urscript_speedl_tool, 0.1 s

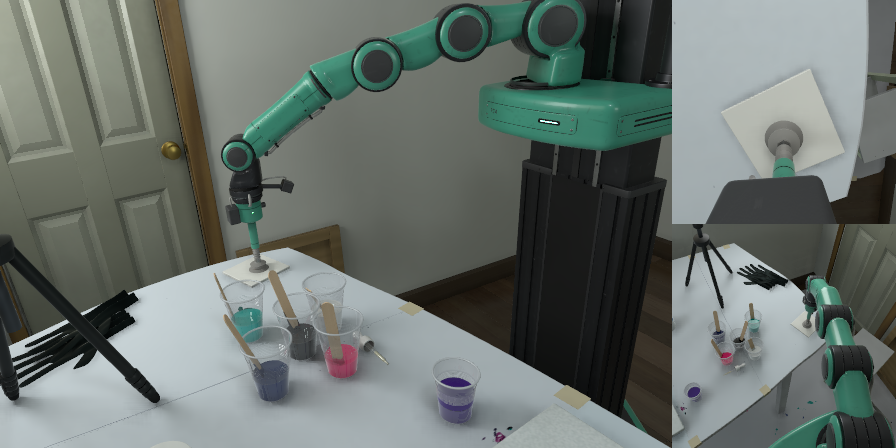R -214 515 978, 0 100 0, -43 0 90, 0. Camera 513, -3 39 92, 100 8 0

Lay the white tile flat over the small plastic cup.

speedl(in_tool([0.001, -0.002, -0.027, 0.00, 0.00, 0.00]), a=5)
rq_move(255)
